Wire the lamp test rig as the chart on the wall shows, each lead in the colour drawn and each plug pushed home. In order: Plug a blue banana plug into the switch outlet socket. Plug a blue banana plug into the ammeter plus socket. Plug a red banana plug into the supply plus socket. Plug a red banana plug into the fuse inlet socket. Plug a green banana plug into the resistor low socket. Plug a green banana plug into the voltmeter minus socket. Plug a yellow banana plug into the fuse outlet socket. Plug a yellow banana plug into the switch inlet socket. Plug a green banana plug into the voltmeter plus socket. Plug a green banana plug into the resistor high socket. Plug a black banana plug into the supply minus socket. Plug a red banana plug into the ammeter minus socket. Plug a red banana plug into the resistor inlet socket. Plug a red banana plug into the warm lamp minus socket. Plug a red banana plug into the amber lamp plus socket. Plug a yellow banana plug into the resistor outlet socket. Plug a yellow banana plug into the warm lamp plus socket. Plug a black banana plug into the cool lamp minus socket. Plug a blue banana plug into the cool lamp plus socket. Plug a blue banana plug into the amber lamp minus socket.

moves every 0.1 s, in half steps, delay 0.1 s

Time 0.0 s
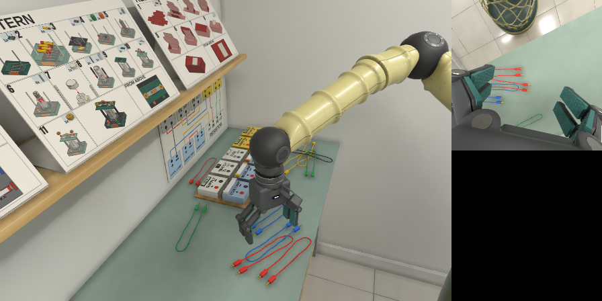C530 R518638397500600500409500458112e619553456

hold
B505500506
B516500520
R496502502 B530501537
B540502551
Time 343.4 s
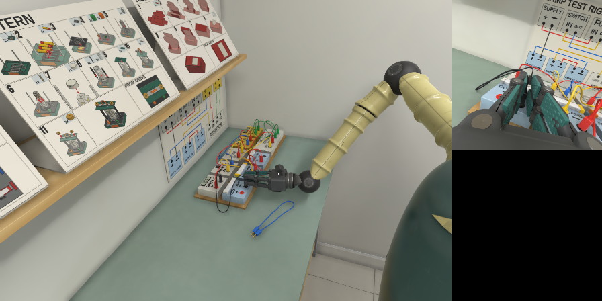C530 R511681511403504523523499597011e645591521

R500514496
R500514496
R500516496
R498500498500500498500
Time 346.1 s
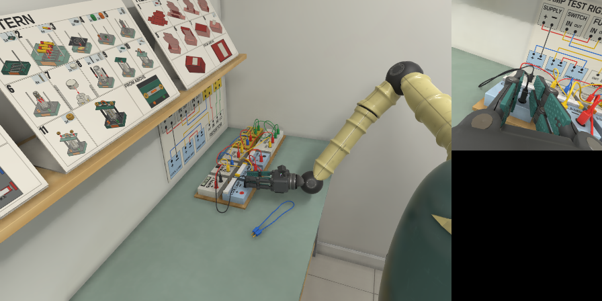C530 R514681510403505523523500597022e647591522

R559470484499500488508
R551454485496500482500e577444482
R537440488494500477500
R523436494493500473506e548404461
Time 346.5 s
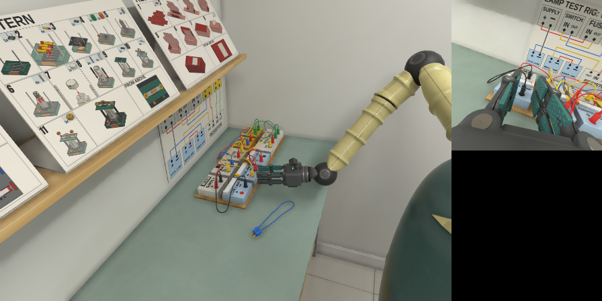C530 R526673508404515523524500597030e661582519

R514436495493498473500e529396453
R508442495493498475500e507392449
R502458498496500478500e485404451
R498476502496502484500e478430462
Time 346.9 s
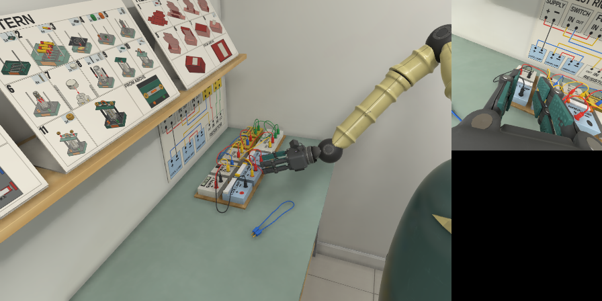C530 R529660506409535521523500597036e667556507

R498490502e486464479
R500496502500500498500
hold
hold
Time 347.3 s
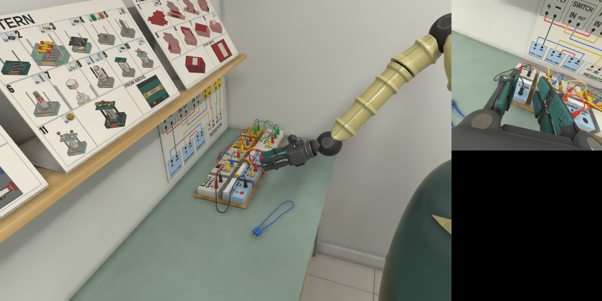C530 R529658507410539521523500597036e665551505

R498500498
hold
R498500498
hold
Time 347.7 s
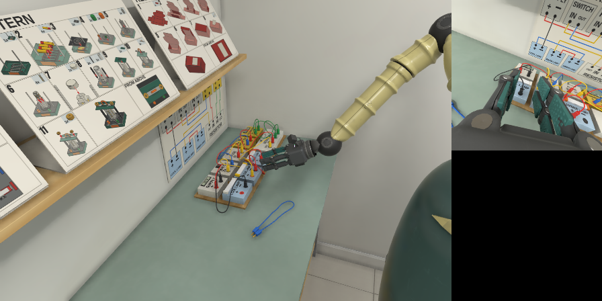C530 R529658507410539521523500597036e665551505

hold
hold
hold
R498500498
R496498496502498500500
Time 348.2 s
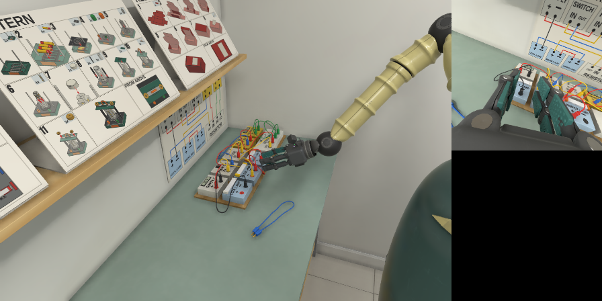C530 R528659507410539521523500597036e665551505

R495496494504496502500
R493494493504496504500
R491492491504494504500e494498501
R489490489506492503500
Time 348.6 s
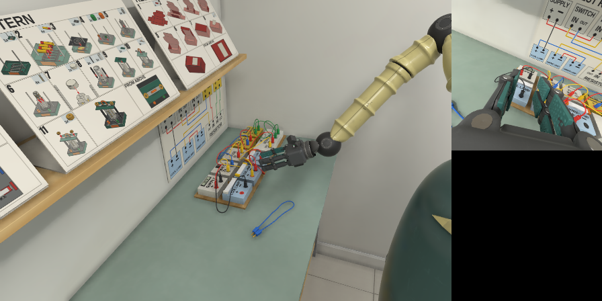C530 R527658505409537520520498598036e665552505

R486490485508490503500
R486488483508490503500e494502501
R486488483511488505500e492500501
R484486478513486507500e494504503
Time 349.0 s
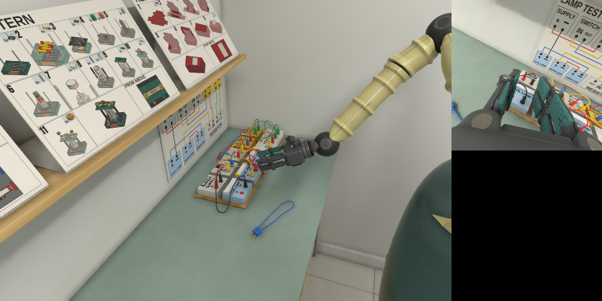C530 R524655502407533515513492599036e663551505

R481484474513484507500e494506503
R481484472513484507500e492504503
R481482470513482509500e492506505
R480482466515480508500e492506505
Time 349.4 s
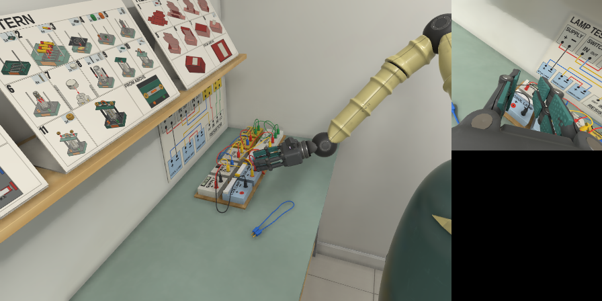C530 R520652497404527507502483598036e661552505

R482482464517478508500e492506505
R484482459517478510500e492506505
R483480456517476510500e490508505
R483482454517474510500e490508505
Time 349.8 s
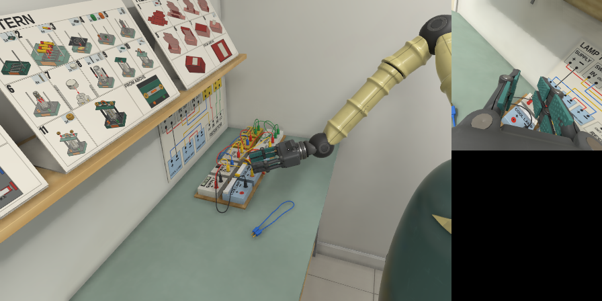C530 R516647487402520492486468594036e658553506

R487484451519474512500e488510505
R488484447519474512500e488508505
R490484445519472512500
R494486442522470514500
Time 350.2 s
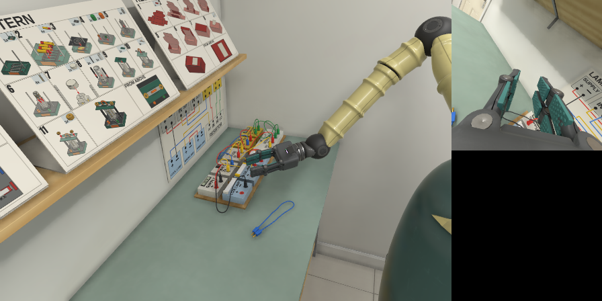C530 R514644477404514477473455585036e656554507

R498490440522468514500
R499492438521468512500e486508505
R503494437522468514500e486510505
R508496439524466514500e484508504
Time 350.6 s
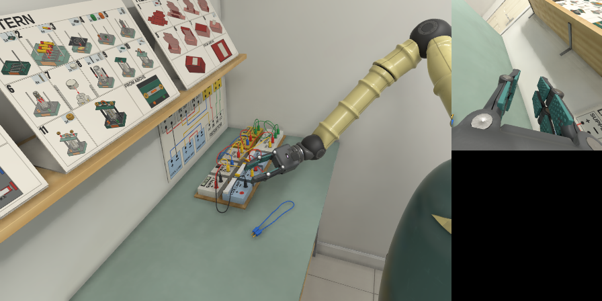C530 R513642464410510457461438568036e653555508

R512500438524464514500e485510506
R516504438524464514500e483508506
R520508440524464514500e480508504
R522512443524464514500e482506502
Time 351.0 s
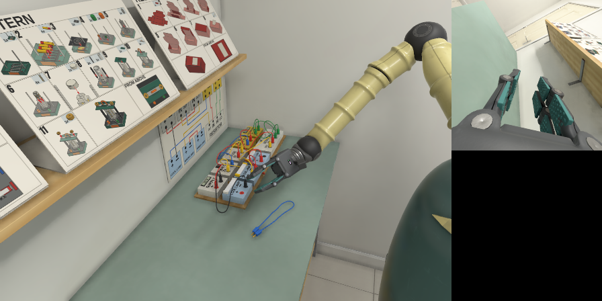C530 R517642449425511435453422541036e649558509

R525516447526464513500e480508502
R527518449526462513500e480508504
R529522453526462513500e480508504
R532526458526462513500e480508502
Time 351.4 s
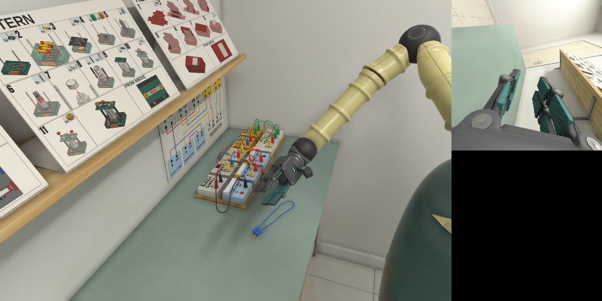C530 R522646439441517421454413515036e646559510

R534528462526462513500e480508502
R533530468526464513500e480508502
R533534474526464513500e480510504
R534538480527462511500e480510504
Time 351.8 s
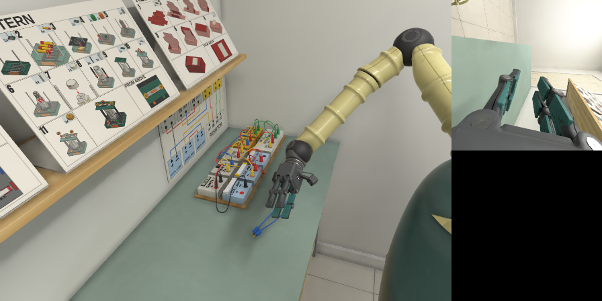C530 R530652431462529412464408486036e643562511

R533540486527464511500e480510502
R529540493527466511500e484508502
R528540497527466511500e482508502
R524542503527466511500e480508502
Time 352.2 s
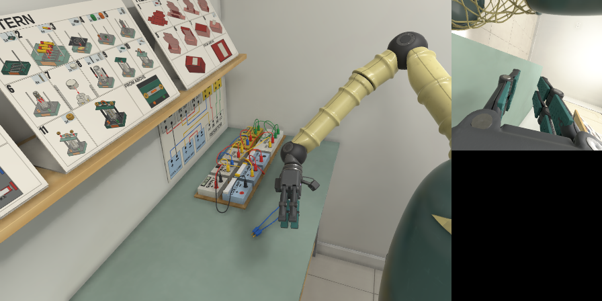C530 R538662429485546413482412456036e638565512

R521542510530466513500e482510502
R518542516529468511500e484510502
R514542519527470511500e482508502
R508540523527472511500e482508500
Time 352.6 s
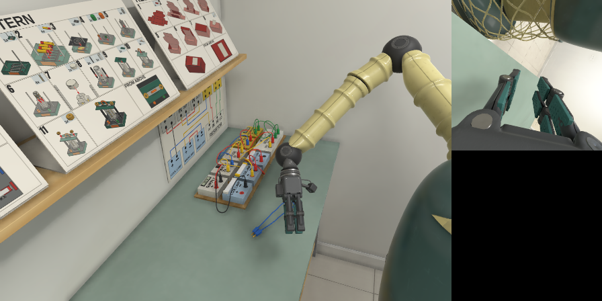C530 R542671432499561421501421439036e636567513

R505538526529472511500e482508500
R501534528529474511500e486508501
R499532530527476511500e488506501
R495532533527478511500e488508501
